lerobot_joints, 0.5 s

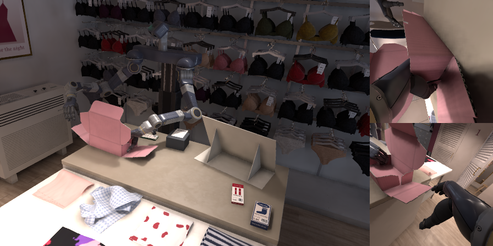R joints 58 52 -51 68 84 -70 -34, 588 -310 104, 9 41 -91, 88 40 27, 96, tips 15 -10 124, 21 103 125, 4 105 125, -13 105 122, -27 101 104. L joints 40 45 -69 73 68 -39 -92, 644 117 24, 73 4 -69, -5 100 0, 0, tips 16 -31 122, 20 -44 123, 4 -45 124, -12 -46 122, -28 -49 110. Torso joints 610. Base. Camera 1716 939 820, -84 -36 -41, -42 90 7
{"right_j1.pos": 57.7, "right_j2.pos": 52.0, "right_j3.pos": -50.8, "right_j4.pos": 67.5, "right_j5.pos": 84.0, "right_j6.pos": -69.6, "right_j7.pos": -34.0, "right_grip.pos": 100, "right_thumb_x.pos": 14.8, "right_thumb_y.pos": -9.7, "right_thumb_z.pos": 123.5, "right_index_x.pos": 20.7, "right_index_y.pos": 103.1, "right_index_z.pos": 124.7, "right_middle_x.pos": 3.8, "right_middle_y.pos": 105.2, "right_middle_z.pos": 125.5, "right_ring_x.pos": -12.7, "right_ring_y.pos": 105.3, "right_ring_z.pos": 121.9, "right_little_x.pos": -27.5, "right_little_y.pos": 101.1, "right_little_z.pos": 104.0, "left_j1.pos": 39.6, "left_j2.pos": 45.3, "left_j3.pos": -69.5, "left_j4.pos": 72.6, "left_j5.pos": 67.6, "left_j6.pos": -39.2, "left_j7.pos": -91.9, "left_grip.pos": 0, "left_thumb_x.pos": 15.6, "left_thumb_y.pos": -31.5, "left_thumb_z.pos": 122.4, "left_index_x.pos": 20.0, "left_index_y.pos": -43.7, "left_index_z.pos": 123.2, "left_middle_x.pos": 4.1, "left_middle_y.pos": -45.0, "left_middle_z.pos": 123.7, "left_ring_x.pos": -12.3, "left_ring_y.pos": -46.4, "left_ring_z.pos": 121.6, "left_little_x.pos": -27.7, "left_little_y.pos": -48.6, "left_little_z.pos": 109.5, "t1.pos": 609.6, "forward.pos": 0.0, "left.pos": 0.0, "turn_left.pos": 0.0}

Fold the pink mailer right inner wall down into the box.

{"right_j1.pos": 55.5, "right_j2.pos": 47.2, "right_j3.pos": -53.2, "right_j4.pos": 63.8, "right_j5.pos": 84.5, "right_j6.pos": -63.6, "right_j7.pos": -38.9, "right_grip.pos": 56, "right_thumb_x.pos": 14.9, "right_thumb_y.pos": 14.6, "right_thumb_z.pos": 124.4, "right_index_x.pos": 20.7, "right_index_y.pos": 80.2, "right_index_z.pos": 125.5, "right_middle_x.pos": 3.8, "right_middle_y.pos": 80.9, "right_middle_z.pos": 125.2, "right_ring_x.pos": -12.6, "right_ring_y.pos": 82.8, "right_ring_z.pos": 121.8, "right_little_x.pos": -27.8, "right_little_y.pos": 80.3, "right_little_z.pos": 108.7, "left_j1.pos": 39.9, "left_j2.pos": 44.5, "left_j3.pos": -69.6, "left_j4.pos": 72.1, "left_j5.pos": 68.3, "left_j6.pos": -38.2, "left_j7.pos": -93.9, "left_grip.pos": 0, "left_thumb_x.pos": 18.6, "left_thumb_y.pos": -53.4, "left_thumb_z.pos": 113.7, "left_index_x.pos": 19.2, "left_index_y.pos": -31.6, "left_index_z.pos": 117.1, "left_middle_x.pos": 4.8, "left_middle_y.pos": -39.8, "left_middle_z.pos": 120.8, "left_ring_x.pos": -11.9, "left_ring_y.pos": -45.0, "left_ring_z.pos": 121.1, "left_little_x.pos": -27.6, "left_little_y.pos": -48.6, "left_little_z.pos": 109.5, "t1.pos": 608.4, "forward.pos": 0.0, "left.pos": -0.1, "turn_left.pos": 0.0}
